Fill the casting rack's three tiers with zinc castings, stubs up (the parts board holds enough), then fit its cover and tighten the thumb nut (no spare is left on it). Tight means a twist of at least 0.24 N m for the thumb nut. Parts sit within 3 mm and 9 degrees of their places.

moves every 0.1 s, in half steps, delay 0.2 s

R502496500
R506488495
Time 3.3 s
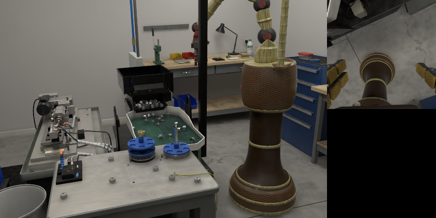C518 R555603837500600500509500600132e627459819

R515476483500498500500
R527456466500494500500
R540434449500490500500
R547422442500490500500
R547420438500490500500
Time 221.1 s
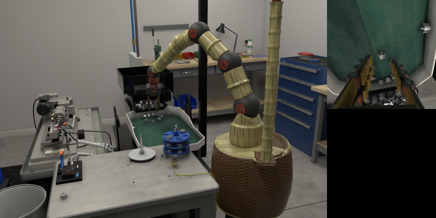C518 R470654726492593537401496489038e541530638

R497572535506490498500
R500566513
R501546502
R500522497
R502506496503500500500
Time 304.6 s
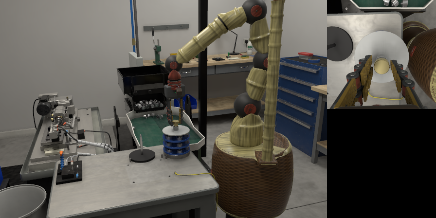C518 R505630594500600500593500537038e594506590

R502496503498396501500
R501496502499394498500
R501498502500394500500
R501498502500396500500
R504498502500396500500
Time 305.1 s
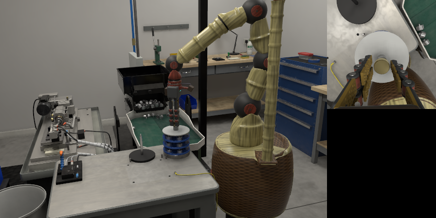C518 R505630594500600500520500598038e594506590

R502496503500394500500
R501498502498394501500
R501498502498396501500
R504498502500396500500
R504496502500396500500
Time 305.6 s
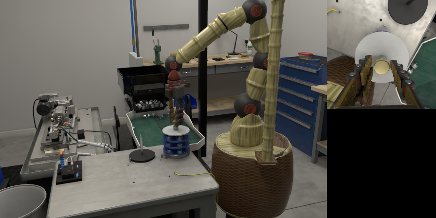C518 R505630594500600500428500570038e594506590

R501496502500396500500
R501498502498396501500
R501498502498394501500
R504498502501394502500
R503496500501396502500
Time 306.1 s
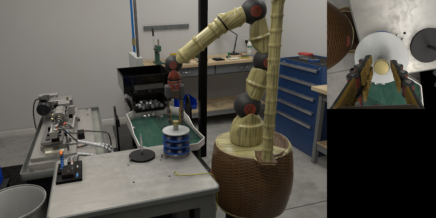C518 R505630594500600500402500479038e593506590

R503498500500404500500
R501498502500416500500
R502498503498444501500
R502496503498476501500
hold
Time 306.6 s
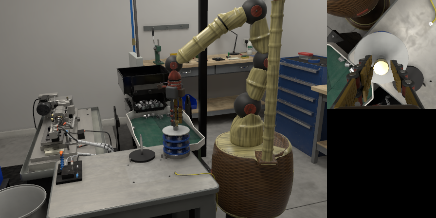C518 R505630594500600501458500409038e594506590

R503496500500500500462
hold
R501498502
hold
hold
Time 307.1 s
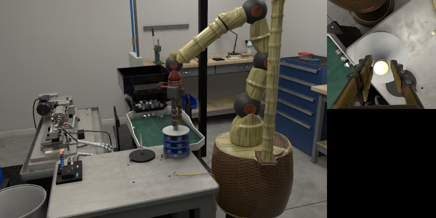C518 R505630594500600500469500405038e594506590

hold
hold
hold
hold
hold
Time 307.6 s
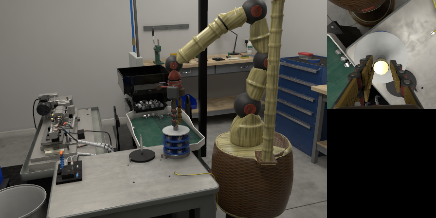C518 R505630595500600500468500405032e594506590

hold
R503496500500520500500
R503496500500550500500
R503496500500576500500
R503496500500594500500
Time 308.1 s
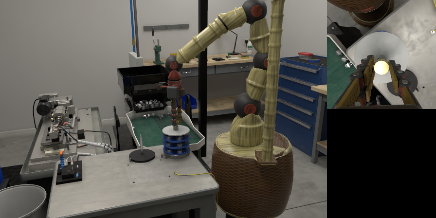C518 R505630595500600500463500407030e594506590

R503496500500602500500
R503496500500604500500
R503496500500604500500
R503496500500606500500
R503496500500606500500
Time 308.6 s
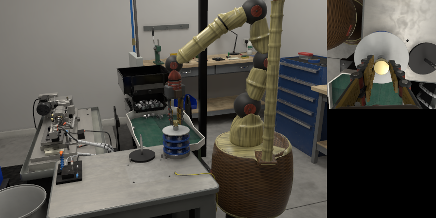C518 R505630595500600500405500468030e594506590

R503496500500604500500
R503498500500604500500
R503498500500606500500
R503496500500606500500
R503496500500604500500
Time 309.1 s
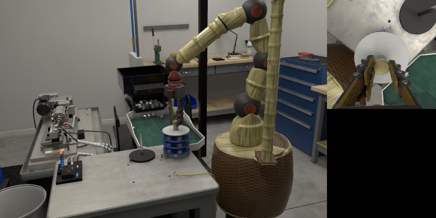C518 R505630595500600500421499562030e594506590

R503496500500604500500
R503496500500606500500
R503496500500606500500
R503496500500604500500
R503496500500604500500
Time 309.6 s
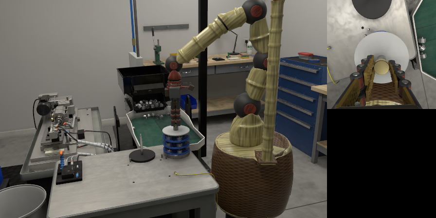C518 R505630595500600500510500600030e594506590

R503496500500606500500
R503496500500606500500
R503496500500604500500
R503496500500604500500
R503496500500606500500
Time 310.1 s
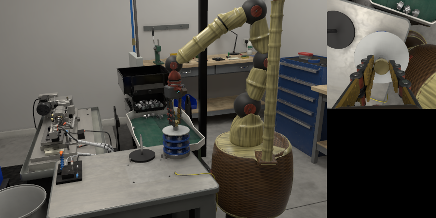C518 R505630595500600500589500546030e594506590

R503496500500606500500
R503496500500604500500
R503496500500604500500
R503496500500606500500
R503496500500598500500
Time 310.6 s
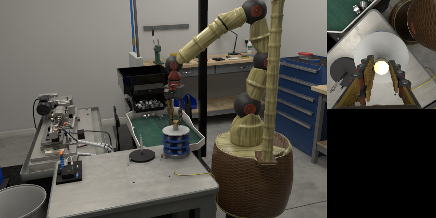C518 R505630595500600500587500451030e594506590

R503496500500584500500
R503496500500556500500
R503496500500524500500
hold
hold
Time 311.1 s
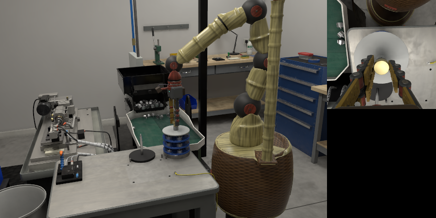C518 R505630595500600500525500403030e594506590

R503496500500500500510
R503496500500500500508
hold
hold
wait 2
R501498502500492500500
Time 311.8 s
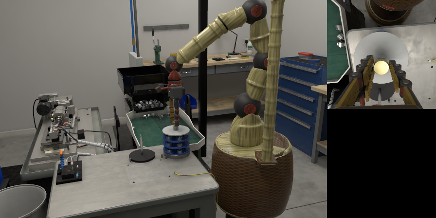C518 R505630595500600500522500403035e594506590

R501498502500466500500
R501498502500436500500
R501498502498414501500
R502498503498402501500
R504496502500396500500
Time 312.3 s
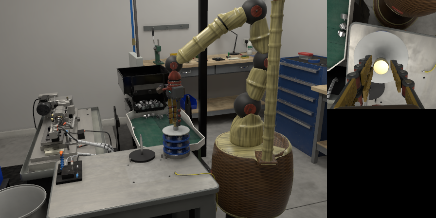C518 R504630594500600500554501416038e594506590

R504496502500394500500
R501498502500394500500
R501498502500396500500
R501498502500396500500
R502496503500396500500
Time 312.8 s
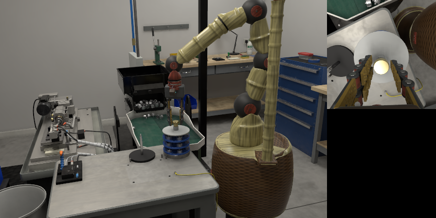C518 R505630594500600500600500498038e594506590

R504496502500394500500
R504498502500394500500
R501498502500396500500
R501498502500396500500
R501496502500396500500
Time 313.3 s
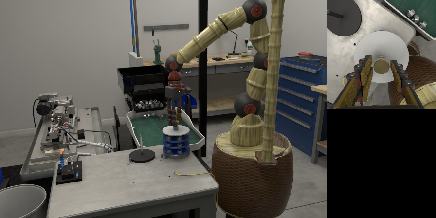C518 R505630594500600500556500583038e594506590

R504498502500396500500
R502498503498394501500
R501498502500394500500
R501496502500396500500
R503496500500396500500
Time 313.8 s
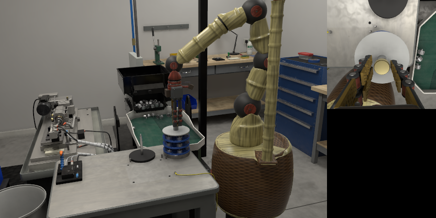C518 R505630595500600500461500592038e594506590

R504498502500396500500
R502498503500394500500
R501498502498394501500
R501496502498396501500
R504496502500396500500
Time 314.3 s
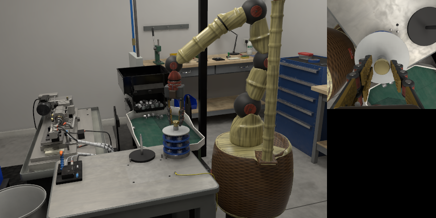C518 R505630595500600500401500517038e594506591

R504496502500396500500
R501498502500394500500
R501498502498398501500
R501498502498410501500
R504498502500428500500
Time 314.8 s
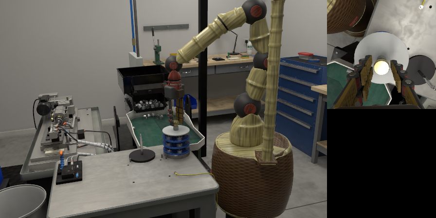C518 R505630595500600500432500427038e593506590

R504496502500460500500
R501496502
hold
R501498502500500500462
hold
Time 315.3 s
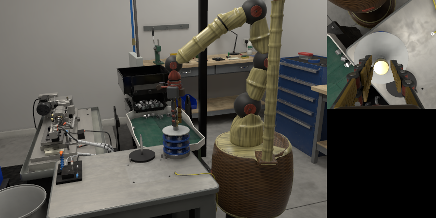C518 R505630595500600500469500405038e594506591

hold
hold
hold
hold
hold
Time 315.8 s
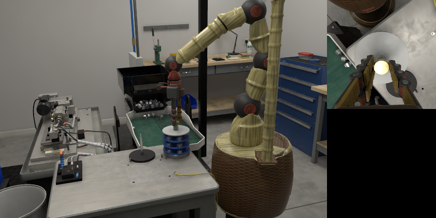C518 R505630595500600500469500405030e593506591

hold
R503498500500508500500
R503498500500534500500
R503498500500564500500
R503498500501586502500
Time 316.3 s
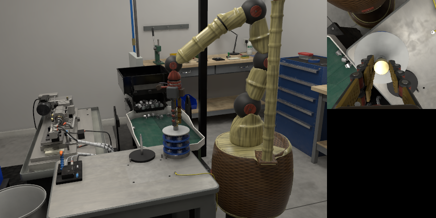C518 R505630595500600500463500407030e593506591

R503498500500598500500
R503498500500604500500
R503498500500606500500
R503498500500604500500
R503498500500604500500
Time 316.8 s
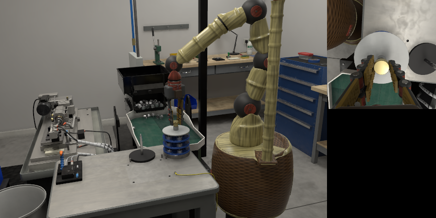C518 R505630595500600500405500468030e594506590

R503498500500606500500
R503498500500606500500
R503498500500604500500
R503498500500604500500
R503498500500606500500
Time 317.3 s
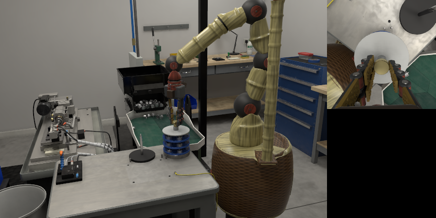C518 R505630595500600500421500562030e594506590

R503498500500606500500
R503498500500604500500
R503498500500604500500
R503498500500606500500
R503498500500606500500
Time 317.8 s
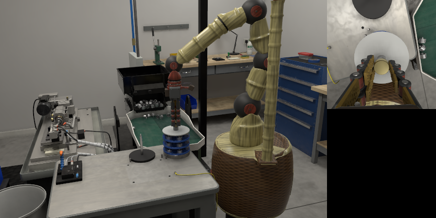C518 R505630595500600500509500600030e594506590

R503498500500604500500
R503498500500604500500
R503498500500606500500
R503498500500606500500
R503498500500604500500
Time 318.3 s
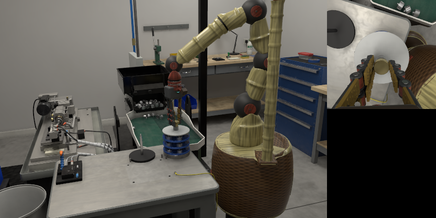C518 R505631595500600500588500547030e594506590

R503498500500604500500
R503498500500606500500
R503498500500606500500
R503498500500604500500
R503498500500602500500
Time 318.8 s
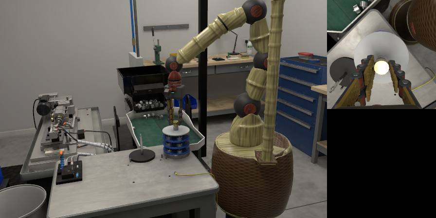C518 R505631595500600500587500451030e594506590

R503498500500590500500
R503498500500572500500
R503496500500540500500
hold
R503496500500502500500
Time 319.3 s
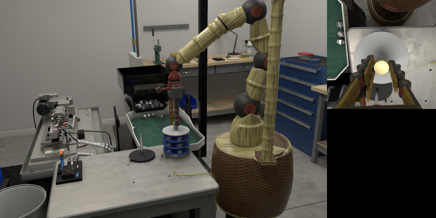C518 R505631595500600500525500403030e594506590

hold
hold
R503496500500500500510
R503496500500500500508
hold
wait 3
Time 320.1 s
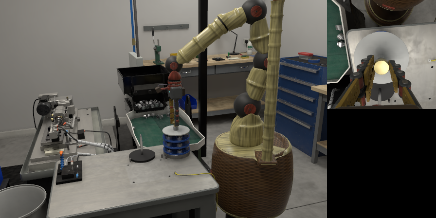C518 R505631595500600500522500403030e594506590

R501498502500492500500
R501498502500464500500
R501498502500436500500
R501498502498414501500
R502498503498402501500
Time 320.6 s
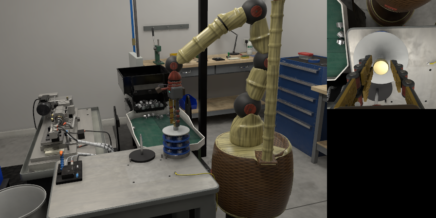C518 R505631594500600500534500406038e594506590

R502496503500396500500
R504496502500394500500
R503498500500396500500
R501498502500396500500
R501496502500394500500
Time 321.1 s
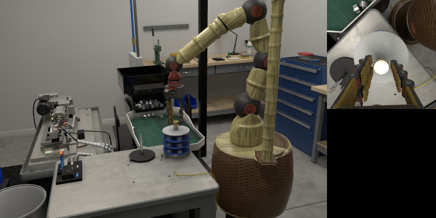C518 R505630594500600500595500469038e594506590

R502496503500394500500
R502498503500396500500
R502498503500396500500
R503498500500396500500
R503496500500396500500
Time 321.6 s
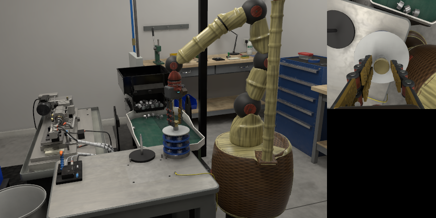C518 R505631595500600500578500563038e594506590

R501496502500396500500
R501498502500394500500
R502498503500394500500
R502498503500396500500
R501496502500396500500
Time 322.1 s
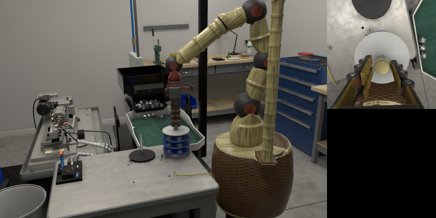C518 R505631594500600500490500599038e594506590

R503498500500396500500
R503498500500396500500
R504498502500394500500
R502496503498394501500
R501496502498396501500
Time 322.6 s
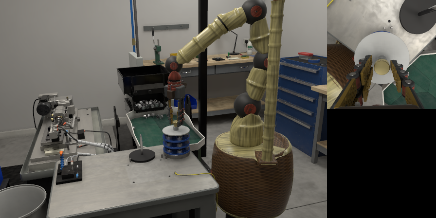C518 R505631594500600500411500546038e594506590

R501496502500396500500
R501498502500396500500
R501498502500396500500
R504498502500398500500
R504496502500408500500
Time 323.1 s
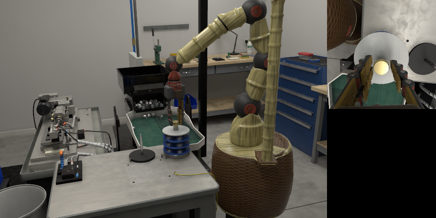C518 R504631594500600500413500450038e593506591

R504496502498428501500
R501498502498460501500
hold
hold
R501496502500500500462
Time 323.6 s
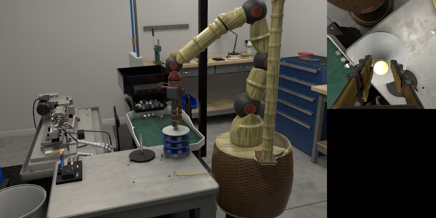C518 R505631594500600500468500405038e594506590

R504496502
hold
hold
hold
hold
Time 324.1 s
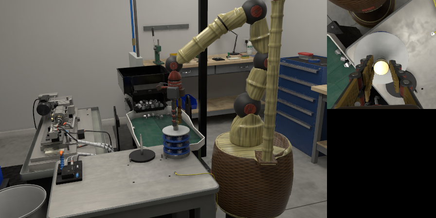C518 R505631595500600500469500405030e594506590

hold
hold
R501498502500508500500
R501498502500534500500
R501498502500564500500
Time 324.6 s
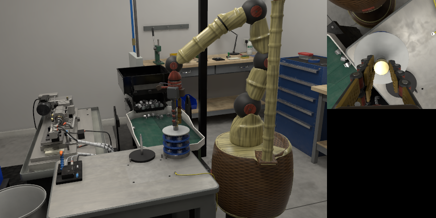C518 R505631595500600500468500405029e594506590

R501498502500586500500
R501498502500598500500
R501498502500604500500
R501498502500606500500
R501498502500606500500
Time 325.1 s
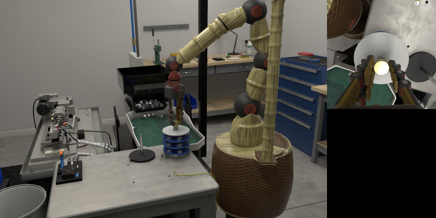C518 R505631594500600500414499449029e594506590

R501498502500604500500
R502498503500604500500
R504498502499606498500
R504498502499606498500
R504498502499604498500
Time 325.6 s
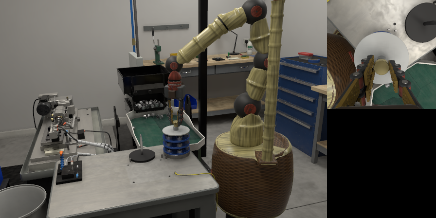C518 R504631594499600500411499545029e594506590

R504498502499604498500
R504498502499606498500
R504498502499606498500
R506498501499604498500
R504498499499604498500
